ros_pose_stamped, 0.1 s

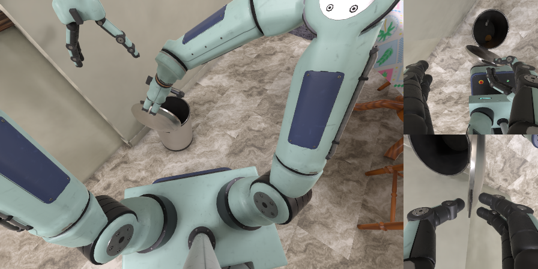R 494 117 619, 25 44 -86, -92 39 -6, 24, tips 0 -23 175, 15 24 177, -15 23 177. L 566 216 802, 0 0 -100, 0 -100 0, 152, tips 0 92 177, 15 -91 178, -15 -91 178. Camera 33 -11 1168, 45 -8 -89, -17 -98 0
right_pose: {position: {x: 0.4938, y: 0.1170, z: 0.6191}, orientation: {x: -0.540, y: 0.800, z: 0.117, w: 0.233}}
right_gripper: {position: 0.0236}
right_thumb: {thumb_x: 0.0000, thumb_y: -0.0228, thumb_z: 0.1750}
right_index: {index_x: 0.0152, index_y: 0.0240, index_z: 0.1773}
right_middle: {middle_x: -0.0152, middle_y: 0.0227, middle_z: 0.1772}
left_pose: {position: {x: 0.5656, y: 0.2164, z: 0.8017}, orientation: {x: -1.000, y: 0.000, z: 0.000, w: 0.000}}
left_gripper: {position: 0.1523}
left_thumb: {thumb_x: 0.0000, thumb_y: 0.0921, thumb_z: 0.1765}
left_index: {index_x: 0.0152, index_y: -0.0906, index_z: 0.1780}
left_middle: {middle_x: -0.0152, middle_y: -0.0906, middle_z: 0.1780}

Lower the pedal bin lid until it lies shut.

right_pose: {position: {x: 0.4952, y: 0.1189, z: 0.6149}, orientation: {x: -0.540, y: 0.800, z: 0.116, w: 0.234}}
right_gripper: {position: 0.0257}
right_thumb: {thumb_x: 0.0000, thumb_y: -0.0248, thumb_z: 0.1770}
right_index: {index_x: 0.0152, index_y: 0.0250, index_z: 0.1783}
right_middle: {middle_x: -0.0152, middle_y: 0.0232, middle_z: 0.1781}
left_pose: {position: {x: 0.5657, y: 0.2163, z: 0.8018}, orientation: {x: -1.000, y: 0.000, z: 0.000, w: 0.000}}
